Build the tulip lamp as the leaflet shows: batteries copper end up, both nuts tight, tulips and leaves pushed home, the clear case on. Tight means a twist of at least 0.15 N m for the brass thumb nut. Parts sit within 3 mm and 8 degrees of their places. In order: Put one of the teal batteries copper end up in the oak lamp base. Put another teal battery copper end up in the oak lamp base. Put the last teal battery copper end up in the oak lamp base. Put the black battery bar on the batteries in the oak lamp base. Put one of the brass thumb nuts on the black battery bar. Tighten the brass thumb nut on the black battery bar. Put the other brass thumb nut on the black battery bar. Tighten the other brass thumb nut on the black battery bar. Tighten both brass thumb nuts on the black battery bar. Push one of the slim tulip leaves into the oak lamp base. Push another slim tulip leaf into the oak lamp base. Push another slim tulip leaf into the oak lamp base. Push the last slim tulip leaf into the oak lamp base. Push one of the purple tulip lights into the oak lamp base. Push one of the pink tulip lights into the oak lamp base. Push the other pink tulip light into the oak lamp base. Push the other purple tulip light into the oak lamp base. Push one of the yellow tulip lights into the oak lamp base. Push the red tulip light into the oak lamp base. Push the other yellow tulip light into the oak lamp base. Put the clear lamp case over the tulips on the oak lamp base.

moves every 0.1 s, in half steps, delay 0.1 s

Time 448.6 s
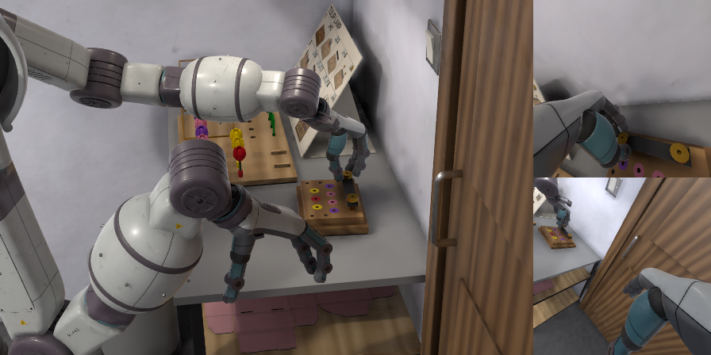C530 R494705528500600501590499543119t521487652i530630654m506630655e403735530 L535749692501600498435499424024t521464653i533420654m509420655e403691694

Li500499500
Lt500501500
hold
Lt500499500i500501500m500502500
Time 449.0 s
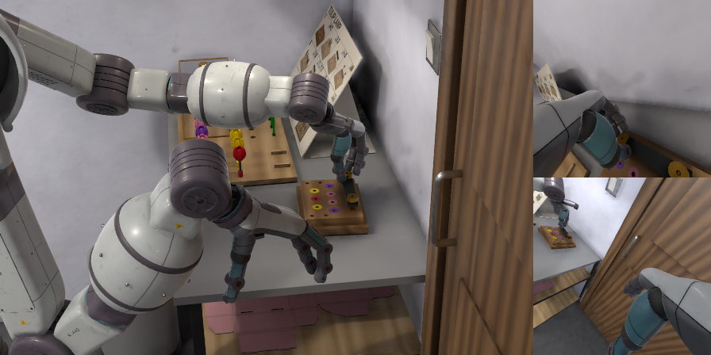C530 R493705528500600501590499543119t521487652i530630654m506630655e403735530 L535749692501600500441500419025t521465653i533419654m509420655e404691692

L502502500500502502500t500495500i500505500m500505500
L502500500500504502500t500491500i500508500m500505500e501492506
L502500500500506500500t500496500i500504500m500505500
L500500500500506498500t501502500i500504500m500501499
